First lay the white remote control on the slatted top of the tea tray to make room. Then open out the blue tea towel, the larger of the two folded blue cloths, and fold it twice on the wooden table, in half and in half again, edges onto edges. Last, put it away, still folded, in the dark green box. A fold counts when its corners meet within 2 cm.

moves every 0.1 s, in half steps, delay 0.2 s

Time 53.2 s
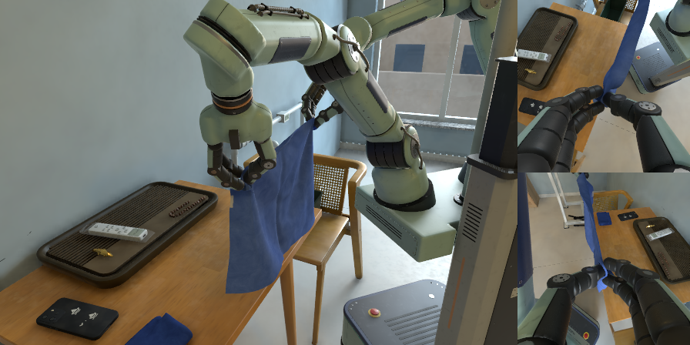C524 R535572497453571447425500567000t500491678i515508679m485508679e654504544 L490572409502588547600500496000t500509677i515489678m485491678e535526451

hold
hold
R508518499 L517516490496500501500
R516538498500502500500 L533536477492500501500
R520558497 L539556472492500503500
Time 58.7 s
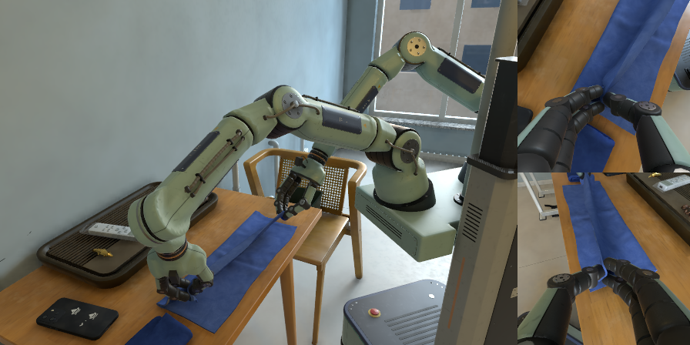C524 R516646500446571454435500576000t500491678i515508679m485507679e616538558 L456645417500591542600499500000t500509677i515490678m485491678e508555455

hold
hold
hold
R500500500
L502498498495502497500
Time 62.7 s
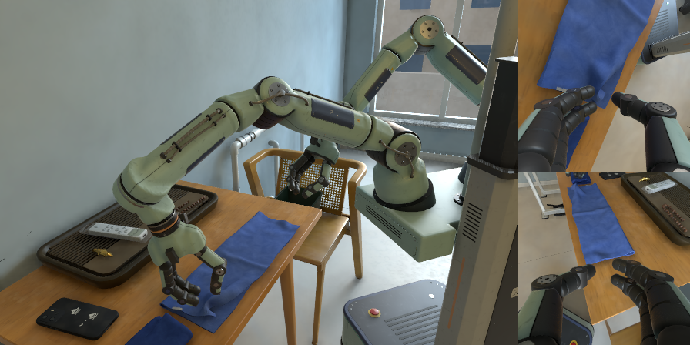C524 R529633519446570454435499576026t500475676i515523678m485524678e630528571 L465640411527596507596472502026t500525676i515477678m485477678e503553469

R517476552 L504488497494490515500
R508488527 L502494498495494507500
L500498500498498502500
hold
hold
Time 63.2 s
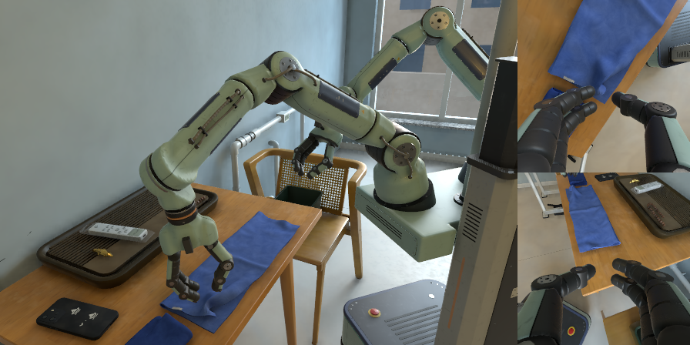C524 R533626533446571454434499576026t500475676i515523678m485524678e640522576 L466637410513599503598486514026t500525676i515477678m485477678e509540474

hold
L501500504500512502500t500504500i500496500m500495500
L501504506500522502500t500507500i500492500m500492500
L501506508500530502500t500510500i500490500m500489500
L501506508500534502500t500511500i500489500m500489500
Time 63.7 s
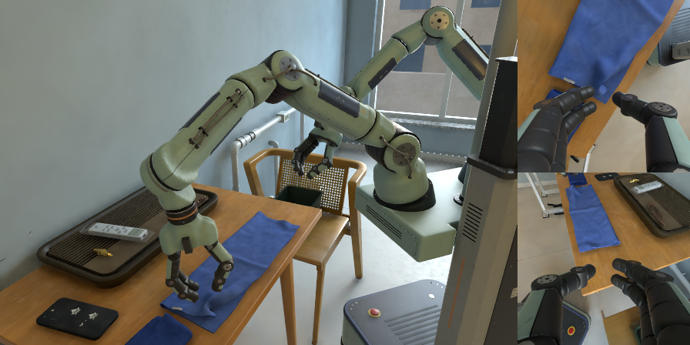C524 R533626533446571454434499575026t500475676i515523678m485524678e640522576 L466637411513599503599487508030t500527676i515475678m485475678e509540474

L501506508503538504500t500511500i500489500m500489500
L501506508503538504500t500511500i500488500m500488500
L501506510503536504500t500510500i500490500m500490500
L501506510501536504500
L499506510501536504500
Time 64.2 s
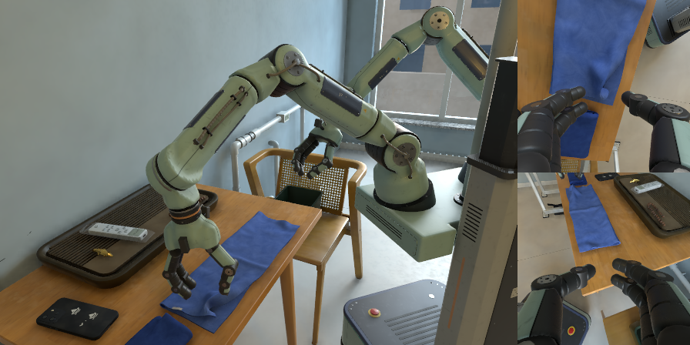C524 R533626533446571454434499575026t500475676i515523678m485524678e640522576 L466639413511599501596490474066t500545676i515457678m485456678e512536475

L499506508503536504500
L499506508502536502500
L501506508502536502500
L501506510501536504500
L503506508501536504500
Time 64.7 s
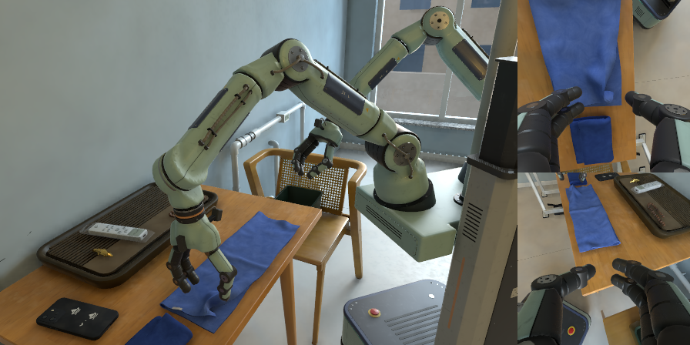C524 R533626533446571454434499575026t500475676i515523678m485524678e640522576 L465641415508600499583493444072t500548676i515454678m485454678e514533475

L501506510503536504500
L501506508503536504500
L501508510503536504500
L501506508501536504500
L501506508501536504500
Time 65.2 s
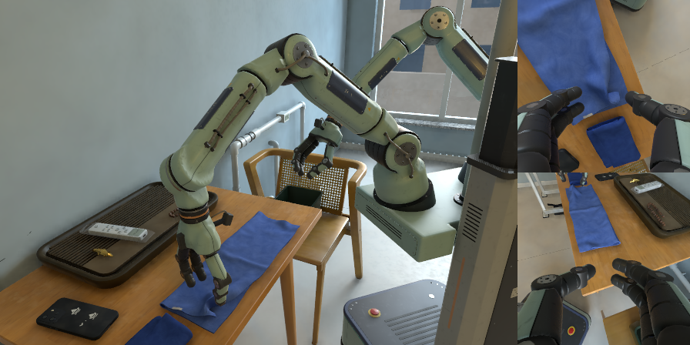C524 R533626533446571454434499575026t500475676i515523678m485524678e640522576 L466642417504600499563496422073t500548676i515454678m485454678e516530474

L499506508502536502500
L501506508502536502500
L501506508503534504500
L501504508501528504500
L501502506500520502500
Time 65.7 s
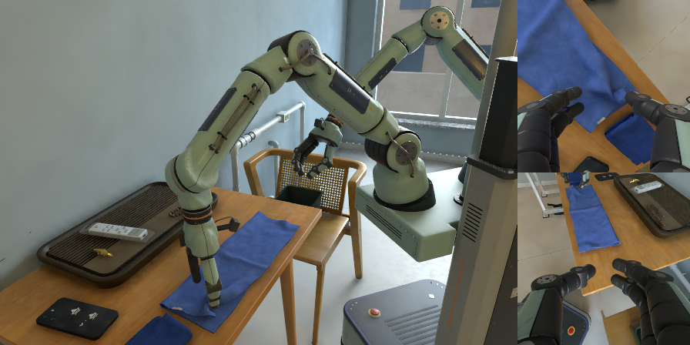C524 R533626533446571454434499575026t500475676i515523678m485524678e640522576 L466644420501600500532499405073t500548676i515454678m485454678e519528473

L501502504500510500500
L500502500500504500500
hold
hold
hold
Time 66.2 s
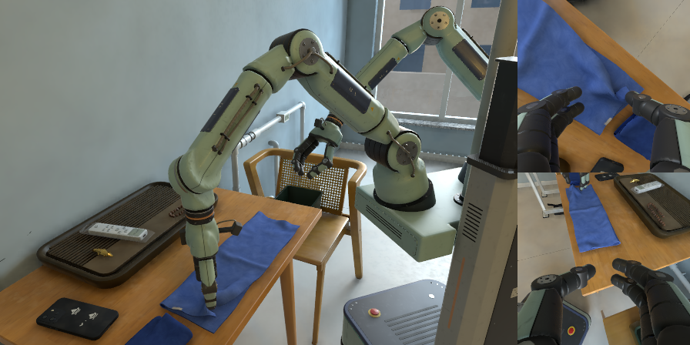C524 R533626533446571454434499575026t500475676i515523678m485524678e640522576 L466645420500600499522499402073t500548676i515454678m485454678e519528473

L500510500502500502500
L500520500504500501500
L500526500506500501500
L500522500506498501500
hold
L500504500
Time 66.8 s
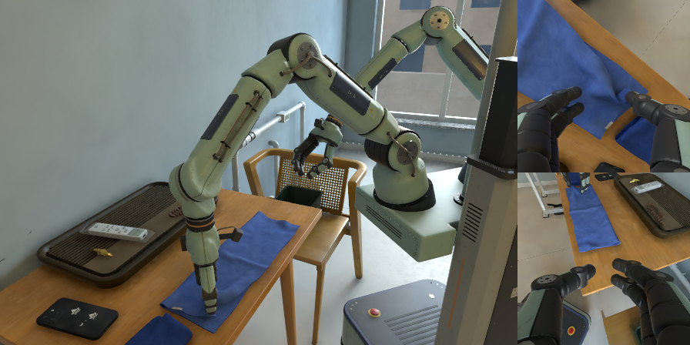C524 R533626533446571454434499575026t500475676i515523678m485524678e640522576 L466649420500600503522503403073t500548676i515454678m485454678e518530471

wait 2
L500502500
L500506500
L500510500
L500512500
L500512500
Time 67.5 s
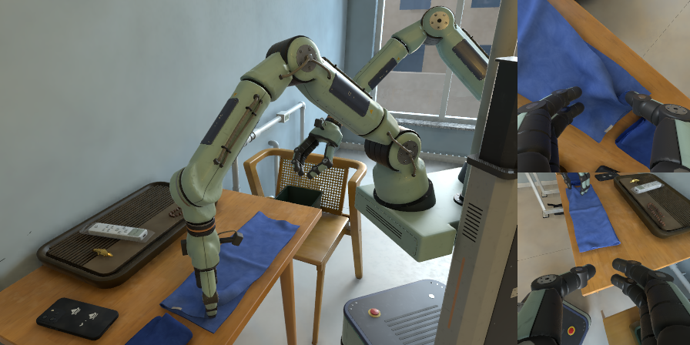C524 R533626533446571454434499575026t500475676i515523678m485524678e640522576 L465651420499600504523504403073t500548676i515454678m485454678e517531470

L502512500
L500500500
L500498502t500501501
hold
hold
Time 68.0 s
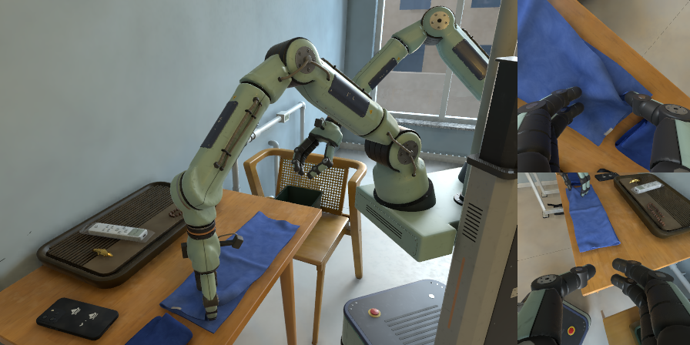C524 R533626533446571454434499575026t500475676i515523678m485524678e640522576 L465652420499600503523503403072t500548676i515453678m485453678e517532470

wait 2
Lt500502500i500498500m500498500
L503502495t500506500i500494500m500495500
L503502492t500511500i500491500m500491500
L503502492t500515499i500489500m500489500
L501502492t500518499i500489500m500488500
L501502492t500519498i500489500m500488500
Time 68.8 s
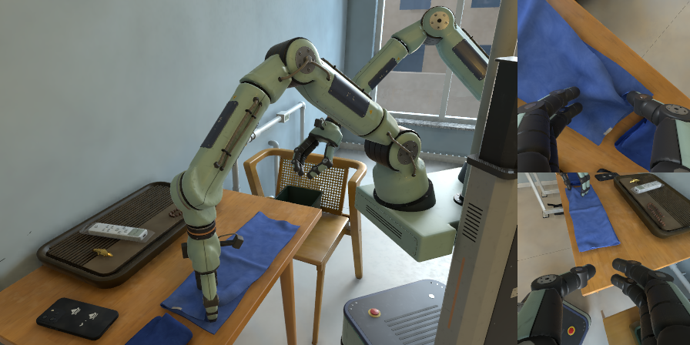C524 R533626533446571454434499575026t500475676i515523678m485524678e640522576 L466652420499600503523503403082t500553677i515449678m485449678e517532470

L501500494t500515499i500492500
L503500494m500494500
L503500494t500504500m500496500
L501502494t500499500m500499500
L501502494t500497500
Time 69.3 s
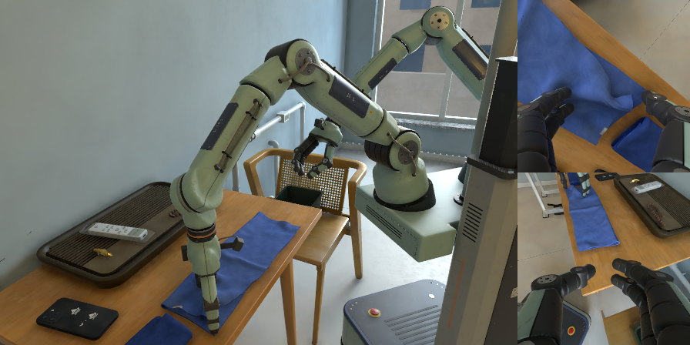C524 R533626533446571454434499575026t500475676i515523678m485524678e640522576 L466652418499600504523504403120t500576675i515435678m485435678e517532469

L501502494t500494501i500501500m500499500
L501502494t500490501i500503500m500502500
L501502496t500487502i500506501m500505501
Lt500488501i500507500m500506500
L502504500t500491501
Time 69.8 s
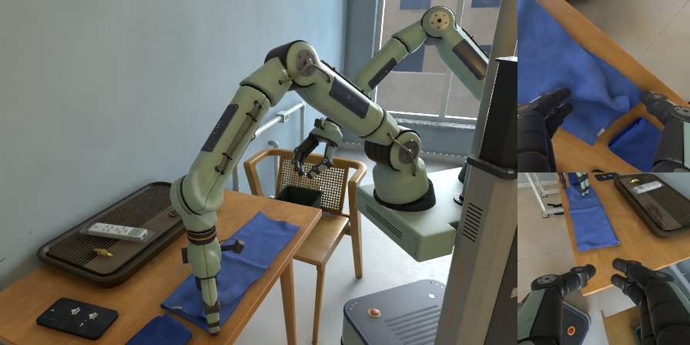C524 R533626533446571454434499575026t500475676i515523678m485524678e640522576 L466653416499600503523503403114t500570676i515435678m485433678e517533468

Li500503500
Lt500497500i500502500m500502500
L500504502
hold
L500494502500494500500t500495500i500504500m500504500
L500476502500482500500t500492500i500507500m500506500
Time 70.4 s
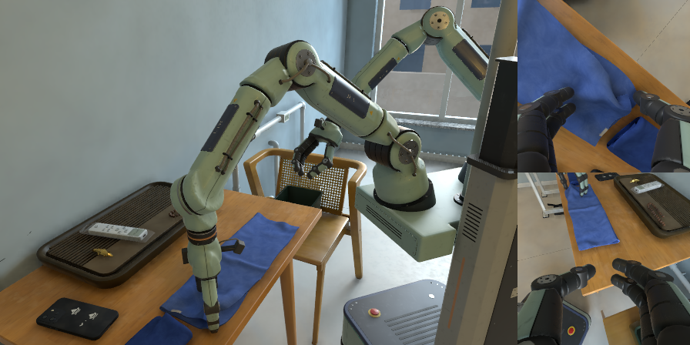C524 R533626533446571454434499575026t500475676i515523678m485524678e640522576 L467653416499600503523503403101t500562677i515440678m485438678e517533468

L500464498498472498500t500492500m500506500
L501460494496466499500t500494500i500506500m500506500
L501470492498464498500t500495500i500505500m500505500
L499482494500470500500t500504500i500502500m500502500
L499494496500484500500t500502500i500504500m500503500
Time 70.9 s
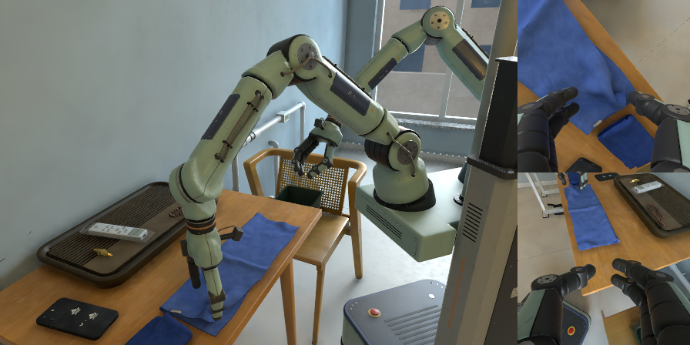C524 R533626533446571454434499575026t500475676i515523678m485524678e640522576 L467645415500600501545501411083t500552677i515449678m485446678e518530471

L500500498t500498500i500507500m500506500
Lt500493500i500510500m500509500
L500498500t500490500i500511500m500511500
Lt500489500i500511500m500512500
Lt500489500i500512500m500512500
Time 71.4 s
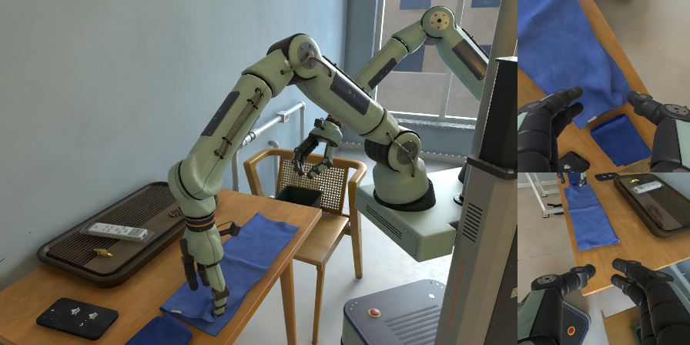C524 R533626533446571454434499575026t500475676i515523678m485524678e640522576 L466645414500600501552501414069t500548677i515458678m485455678e518530471

Lt500489500i500512500m500512500
Lt500488500i500511500m500512500
Lt500488500i500505500m500506500
Lt500494500i500504500m500506500
Lt500495500m500504500
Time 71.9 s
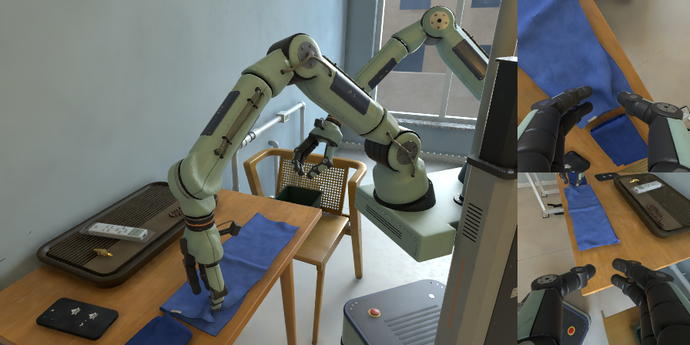C524 R533626533446571454434499575026t500475676i515523678m485524678e640522576 L466644414499600501552501414035t500530677i515474678m485472678e518530471

Lt500497499i500503499m500503499
L502498498500492500500t500498500i500501500m500502500
L501498494500480500500t500499500
L501496490500468500500
L500494486500464500500
